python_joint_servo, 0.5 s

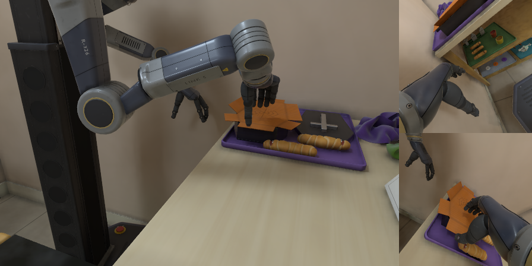R joints -4 17 1 94 51 -92 -66, 435 -25 892, 5 27 -96, 17 95 27, 69, tips 15 5 124, 21 88 125, 4 89 125, -12 89 122, -27 87 110. L joints 0 -54 19 119 40 -35 -39, 209 260 762, 0 0 -100, -100 9 0, 96, tips 15 12 123, 21 -106 124, 4 -106 125, -13 -107 122, -28 -104 102. Torso joints 609. Base. Camera 423 -705 1102, -16 91 -38, 98 18 2
right.servo_j([-0.070, 0.289, 0.015, 1.642, 0.883, -1.611, -1.144])
right.gripper.move(0.069)
right.move_thumb(0.015, 0.005, 0.124)
right.move_index(0.021, 0.088, 0.125)
right.move_middle(0.004, 0.089, 0.125)
right.move_ring(-0.012, 0.089, 0.122)
right.move_little(-0.027, 0.087, 0.110)
left.servo_j([0.004, -0.948, 0.325, 2.076, 0.705, -0.606, -0.676])
left.gripper.move(0.096)
left.move_thumb(0.015, 0.012, 0.123)
left.move_index(0.021, -0.106, 0.124)
left.move_middle(0.004, -0.106, 0.125)
left.move_ring(-0.013, -0.107, 0.122)
left.move_little(-0.028, -0.104, 0.102)
torso.move(0.609)
base.move(0.000, 0.000, 0.000)

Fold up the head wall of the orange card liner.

right.servo_j([-0.045, 0.226, 0.046, 1.586, 0.967, -1.547, -1.265])
right.move_ring(-0.013, 0.090, 0.122)
right.move_little(-0.028, 0.090, 0.108)
